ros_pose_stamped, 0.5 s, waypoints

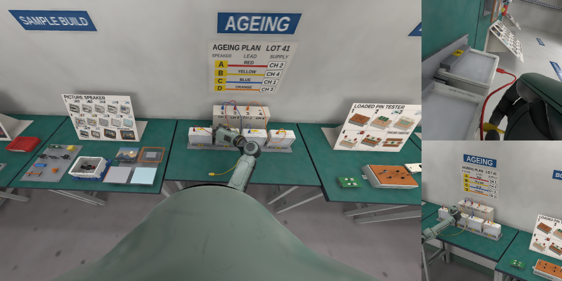R 659 -79 915, 93 1 -37, 4 99 11, 0, tips 21 43 128, 25 68 131, 8 54 76, -14 51 67. Base. Camera 102 -1 1575, 58 -1 -81, -2 -100 0
pose: {position: {x: 0.6590, y: -0.0792, z: 0.9152}, orientation: {x: 0.045, y: 0.827, z: 0.034, w: 0.559}}
gripper: {position: 0.0000}
thumb: {thumb_x: 0.0213, thumb_y: 0.0426, thumb_z: 0.1275}
index: {index_x: 0.0246, index_y: 0.0677, index_z: 0.1309}
middle: {middle_x: 0.0080, middle_y: 0.0542, middle_z: 0.0757}
ring: {ring_x: -0.0137, ring_y: 0.0513, ring_z: 0.0674}
base: {forward: 0.0000, left: 0.0000, turn_left: 0.000}

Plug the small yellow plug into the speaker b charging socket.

pose: {position: {x: 0.6595, y: -0.0784, z: 0.9166}, orientation: {x: 0.050, y: 0.827, z: 0.038, w: 0.559}}
gripper: {position: 0.0004}
thumb: {thumb_x: 0.0231, thumb_y: 0.0511, thumb_z: 0.1240}
index: {index_x: 0.0264, index_y: 0.0585, index_z: 0.1259}
middle: {middle_x: 0.0080, middle_y: 0.0534, middle_z: 0.0763}
ring: {ring_x: -0.0136, ring_y: 0.0505, ring_z: 0.0679}
